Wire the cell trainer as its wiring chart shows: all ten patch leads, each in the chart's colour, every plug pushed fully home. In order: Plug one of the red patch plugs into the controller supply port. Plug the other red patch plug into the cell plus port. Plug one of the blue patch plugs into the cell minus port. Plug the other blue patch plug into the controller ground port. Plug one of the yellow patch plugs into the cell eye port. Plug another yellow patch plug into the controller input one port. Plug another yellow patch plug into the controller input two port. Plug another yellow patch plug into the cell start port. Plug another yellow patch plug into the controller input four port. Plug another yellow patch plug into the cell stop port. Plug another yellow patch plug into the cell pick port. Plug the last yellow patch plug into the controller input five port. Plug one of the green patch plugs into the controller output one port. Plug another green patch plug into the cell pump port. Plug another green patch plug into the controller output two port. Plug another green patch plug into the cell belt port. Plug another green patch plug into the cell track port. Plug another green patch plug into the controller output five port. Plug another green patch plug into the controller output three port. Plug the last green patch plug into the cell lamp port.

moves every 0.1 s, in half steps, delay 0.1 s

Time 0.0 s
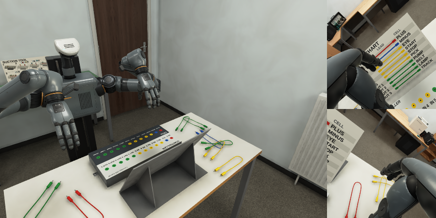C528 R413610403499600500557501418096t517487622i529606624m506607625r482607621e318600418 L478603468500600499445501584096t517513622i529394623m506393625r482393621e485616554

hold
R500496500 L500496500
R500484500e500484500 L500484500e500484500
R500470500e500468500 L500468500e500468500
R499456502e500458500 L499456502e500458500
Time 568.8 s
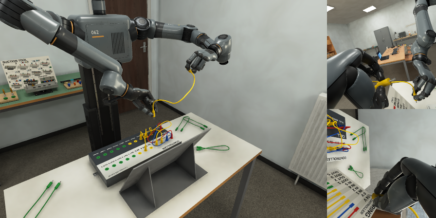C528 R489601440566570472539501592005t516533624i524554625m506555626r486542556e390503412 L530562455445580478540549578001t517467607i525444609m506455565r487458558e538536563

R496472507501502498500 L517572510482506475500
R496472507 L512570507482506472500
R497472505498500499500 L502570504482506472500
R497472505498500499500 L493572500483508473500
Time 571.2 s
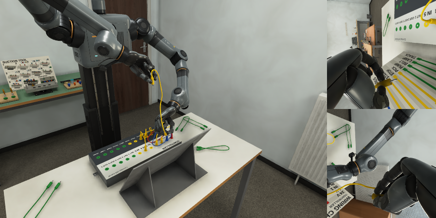C528 R488566446567566467543501590005t516533624i524553625m506555626r486542556e381475427 L505636443517568429597500523001t517467607i525445609m506455565r487458558e525571560

R500500500 L500500500
hold
hold
hold
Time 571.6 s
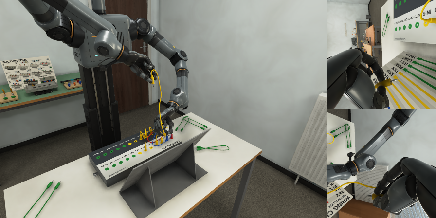C528 R488566446567566467543501590005t516533624i524553625m506555626r486542556e381475427 L505636443517568428597499523001t517467607i525445609m506455565r487458558e524572561

hold
hold
hold
hold
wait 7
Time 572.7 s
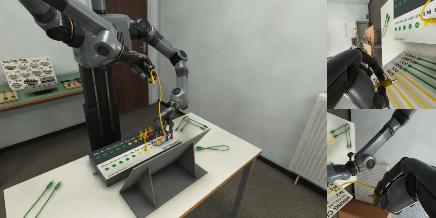C528 R488566446567566467543501590005t516533624i524553625m506555626r486542556e381475427 L505636443517568428597499523001t517467607i525445609m506455565r487458558e524572561

hold
Lt500498499i500502499
Lt500499500i500501500
Lt500501500i500499500
Lt500502500i500498500
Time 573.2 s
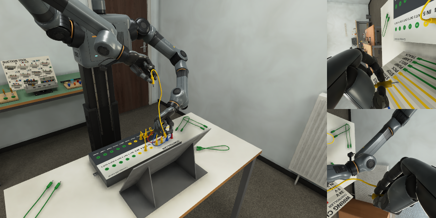C528 R488566446567566467543501590005t516533624i524553625m506555626r486542556e381475427 L505636443517568428597499523001t517468608i525445609m506455565r487458558e524572561

Lt500503500i500497500
Lt500505500i500493500m500501502r500501502
Lt500509501i501488500m500501505r500501505
Lt500513500i501485500m500501507r500502506
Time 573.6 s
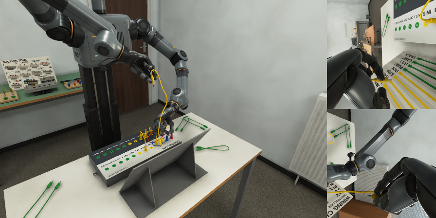C528 R488566446567566467543501590005t516533624i524553625m506555626r486542556e381475427 L505636443517568428597499523007t517472608i525439609m506456566r487458559e524572561

Lt500509500m500500506r500501505
Lm500500505r500501504
hold
hold
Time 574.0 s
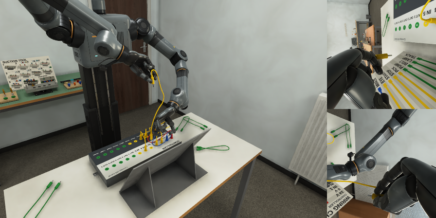C528 R488566446567566467543501590005t516533624i524553625m506555626r486542556e381475427 L505636443517568428597499523024t517482608i526426609m506456573r487460565e524572561

L497502505
L493504519
L489504533
L486504545
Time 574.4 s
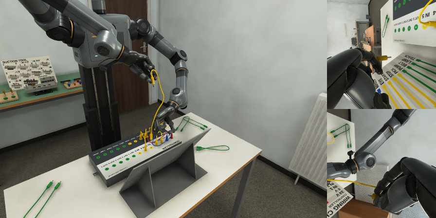C528 R488566446567566467543501590005t516533624i524553625m506555626r486542556e381475427 L504636445517568428597499523024t517482608i526426609m506457575r487460566e524572562

L482506552
L483508555
L481508554
L482508552
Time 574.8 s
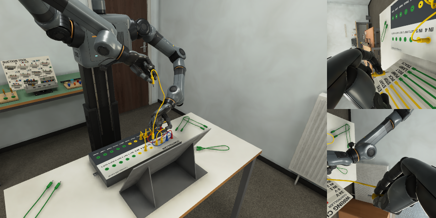C528 R488566446567566467543501590005t516533624i524553625m506555626r486542556e381475427 L500638457517568428597499523024t517482608i526426609m506457575r487460566e523571572

L485508547
L487506541
L488506535
L490502527
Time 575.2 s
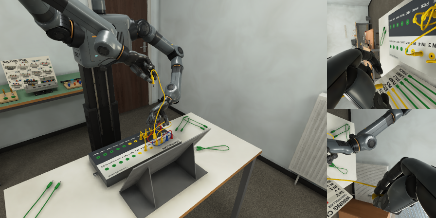C528 R488566446567566467543501590005t516533624i524553625m506555626r486542556e381475427 L497639467517568428597499523024t517482608i526426609m506457575r487460566e520569581

L494502517
hold
L499500502
L500500500
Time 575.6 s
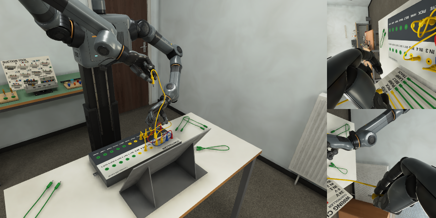C528 R488566446567566467543501590005t516533624i524553625m506555626r486542556e381475427 L496640470517568428597499523024t517482608i526426609m506457575r487460566e519569584

hold
hold
hold
hold
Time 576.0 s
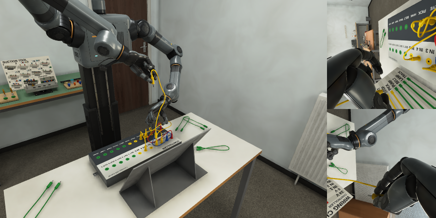C528 R488566446567566467543501590005t516533624i524553625m506555626r486542556e381475427 L496640470517568428597499523024t517482608i526426609m506457575r487460566e519569585

Lt500500501i500498502m500500501
Lt500505508i501491510m500498513
Lt500516514i502479515m500485534
Lt500525513i502474511m500455546
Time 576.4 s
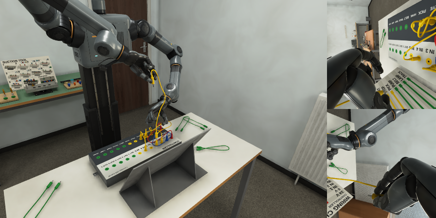C528 R488566446567566467543501590005t516533624i524553625m506555626r486542556e381475427 L496640470517568428597499523030t517485613i527419616m506456583r487460566e519569585

Lt500525506i502480504m500446534
Lm500453514
Li500497499m500475501
Lm500489500
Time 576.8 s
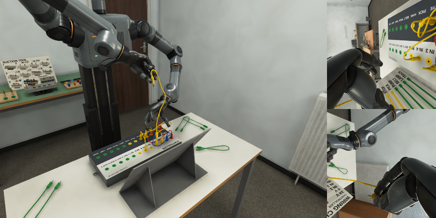C528 R488566446567566467543501590005t516533624i524553625m506555626r486542556e381475427 L496640470517568428597499523096t517512622i529394624m506400625r487460566e519569585

Lm500496500
Li500499500m500501500
L495500492501500498500t500495502i500503500m500508500
L489500477502500497500t500489502i499509500m500512500
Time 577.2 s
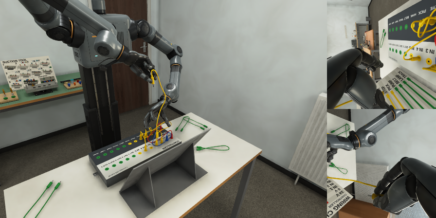C528 R488566446567566467543501590005t516533624i524553625m506555626r486542556e381475427 L496640470517568428597499523096t517513622i529397625m506394625r487460566e519569585

L486500458502500497500i499512500m500512500
L487498445503500495500t500489500i499510499m500512500
L494498445t500490500i499511500m500512500
L504498451t500490500i499512500m500512500
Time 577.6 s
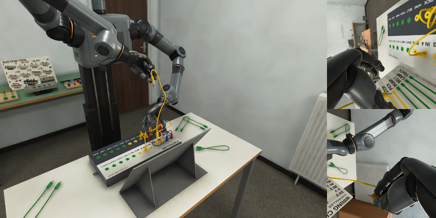C528 R488566446567566467543501590004t516533624i524553625m506555626r486542556e381475427 L493640460520568429597496523072t517499624i527411625m506410625r487460566e523569575

L508500465t500489500i499512500m500512500
L510498476t500490500i499510500m500511500
L508498486t500490500i500505500m500505500
Lt500501500i500501500m500501500
